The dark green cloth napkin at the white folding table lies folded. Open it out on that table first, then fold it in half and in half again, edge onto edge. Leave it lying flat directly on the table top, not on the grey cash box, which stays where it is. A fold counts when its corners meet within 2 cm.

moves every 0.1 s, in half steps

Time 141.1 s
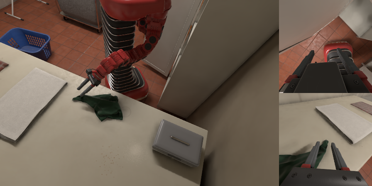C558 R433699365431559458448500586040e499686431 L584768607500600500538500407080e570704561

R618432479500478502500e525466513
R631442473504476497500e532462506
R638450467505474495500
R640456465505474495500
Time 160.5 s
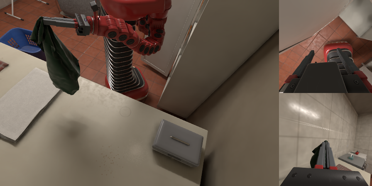C558 R427586367413472459458500591002e512641415 L584768607500600500538500407080e569703561

hold
hold
hold
hold
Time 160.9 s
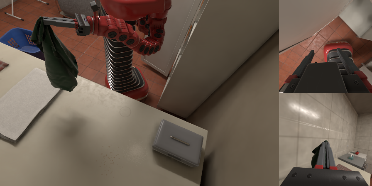C558 R427586367413472459458500591002e512641415 L584768607500600500538500407080e569703561

hold
hold
hold
hold
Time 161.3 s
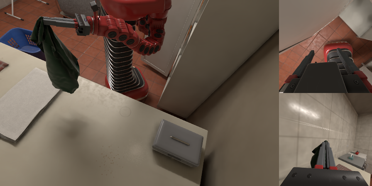C558 R427586367413472459458500591002e512641415 L584768607500600500538500407080e569703561

hold
hold
hold
hold
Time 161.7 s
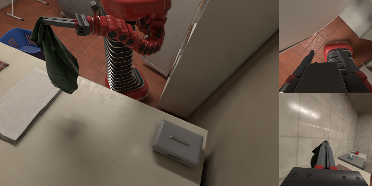C558 R427586367413472459458500591002e512641415 L584768607500600500538500407080e569703561

hold
hold
hold
hold
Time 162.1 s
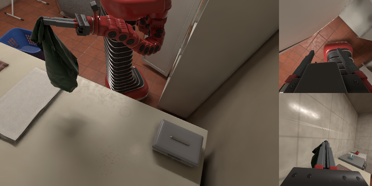C558 R427586367413472459458500591002e512641415 L584768607500600500538500407080e569703561

hold
hold
hold
hold
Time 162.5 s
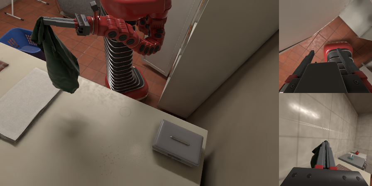C558 R427586367413472459458500591002e512641415 L584768607500600500538500407080e569703561

hold
hold
hold
hold
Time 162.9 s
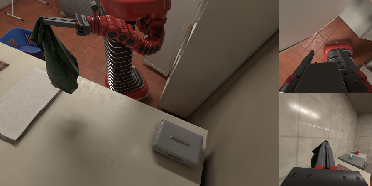C558 R427586367413472459458500591002e512641415 L584768607500600500538500407080e569703561

hold
hold
hold
hold
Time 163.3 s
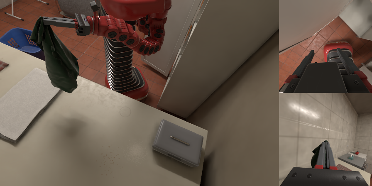C558 R427586367413472459458500591002e512641415 L584768607500600500538500407080e569703561

hold
hold
hold
hold
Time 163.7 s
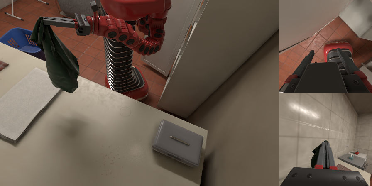C558 R427586367413472459458500591002e512641415 L584768607500600500538500407080e569703561

hold
hold
hold
hold
hold
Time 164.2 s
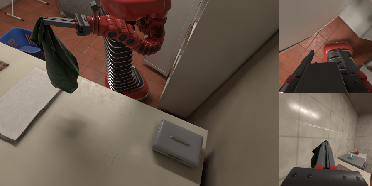C558 R427586367413472459458500591002e512641415 L584768607500600500538500407080e569703561

hold
hold
hold
hold
hold
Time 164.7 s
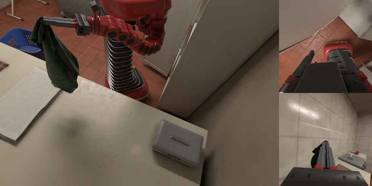C558 R427586367413472459458500591002e512641415 L584768607500600500538500407080e569703561

R489524486505498493500
R479550468509498484500e496496489 Le502500500
R469578449512496477500
R467594440514496470500e488494480 Le502500500
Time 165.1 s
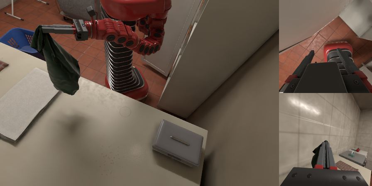C558 R425591363412478458457500590002e512641414 L584768607500600500538500407080e570703561

R473606438516494468500e486500481 Le502498500
R485612440517492466500e490502484 Le500500500
R503618444518490468500
R518622449518490468500
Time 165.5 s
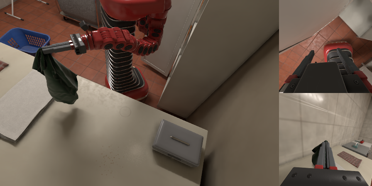C558 R422610353412499453453500588002e510642412 L584768607500600500538500407080e570703561

R534622456518488468500
R547620462518488470500
R557618468518488470500e522538495 Le500500500
R562614473517488472500
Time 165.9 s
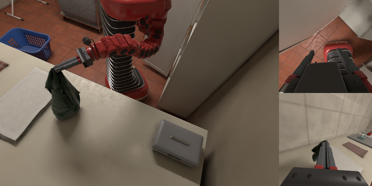C558 R429629347416517449448499585002e513647411 L584768607500600500538500407080e570703561

R570608473515486474500
R575602476514484479500
R581602479515484483500
R586594482513482485500
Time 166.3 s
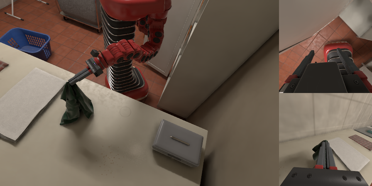C558 R441645343423529444441499581002e516656411 L584768607500600500538500407080e570703561

R588594484513482485500
R591592485511482485500
R595590484511482485500
R597588486511482485500
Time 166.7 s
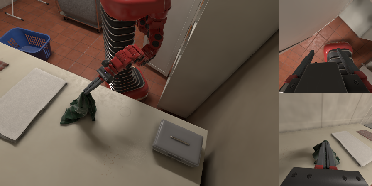C558 R455659340430538439434499575002e517666414 L584768607500600500538500407080e570703561

R600584487511482485500
R602582491513482485500
R605576494514482487500
R607572496512482487500
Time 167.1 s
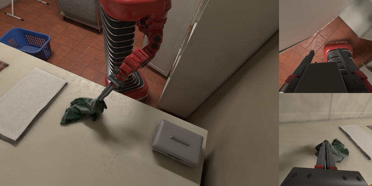C558 R471672339439546436427499568002e520674416 L584768607500600500538500407080e570703561

R610570497512482489500
R610566499512482489500
R612564499512482489500
R613564501512482489500
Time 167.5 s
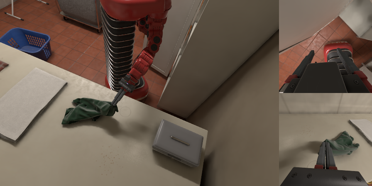C558 R488683338448553433421499561002e524681418 L584768607500600500538500407080e570703561

R615560501512482489500e535522509
R615560502512482489500e526516517
R615558502511482492500e521508520
R616556506509480492500e517504525
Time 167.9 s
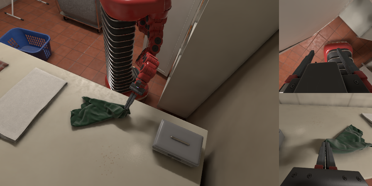C558 R503691338456558432416499554002e528684420 L585768607500600500538500407080e570704561

R618554506509478494500
R618554508509478494500
R616558508509478494500e527518513 Le500500502
R608560508509478494500
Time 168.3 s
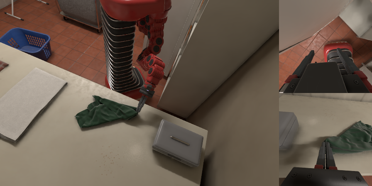C558 R524701339466563430410500543002e532687423 L584768607500600500538500407080e570704561

R590562508509482494500
R565560507509484496500
R538546506507490496500
R519526504
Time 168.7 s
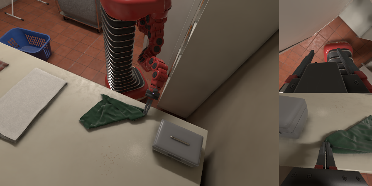C558 R534710340473567431407499536002e535690425 L585768607500600500538500407080e570704561

hold
hold
hold
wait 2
R489468496494502501500
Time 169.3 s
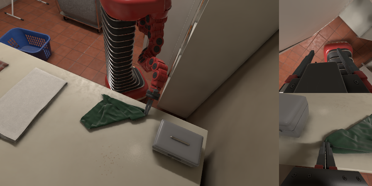C558 R535710340473567431407500536002e535691425 L584768607500600500538500407080e570704561

R480434492489504504500
R470400486481506508500
R466380483477506509500
R464370483475508509500
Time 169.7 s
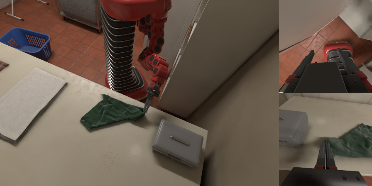C558 R531696338469560426408500538002e535686424 L585768607500600500538500407080e570704561

R463364481475508509500e511452483
R465360481474508512500e519456482
R463358481474508512500e524454477
R465360481474508512500e528456476
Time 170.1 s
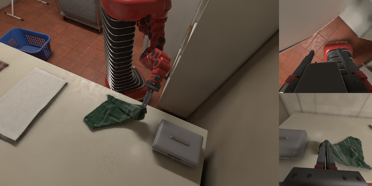C558 R526676335463548421409500542002e536678421 L584768607500600500538500407080e570704561

R469356480474508512500e536450476
R471358479474510514500e546450478
R471358479474510514500e550448477
R471360479474510514500e552448477
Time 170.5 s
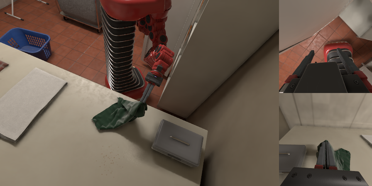C558 R521655331457536417411500546002e543670418 L585768607500600500538500407080e570704561

R475358479472510514500e558448474
R477356478473508516500e560442475
R481358477475508516500e563438477
R489356476475506516500
